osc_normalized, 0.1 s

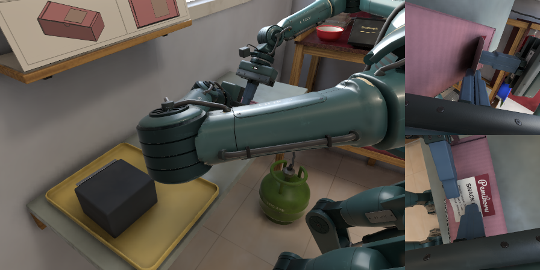R 454 -15 75, -1 55 -84, 100 2 0, 0. L 429 27 81, -4 -85 -52, 3 -52 85, 0. Base. Camera 68 621 475, 54 -61 -58, -76 -65 -2

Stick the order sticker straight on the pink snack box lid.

[0.000, 0.000, 0.000, 0.000, 0.000, 0.000, 0.99, 0.000, 0.000, 0.000, 0.000, 0.000, 0.000, 1.00, 0.000, 0.000, 0.000]
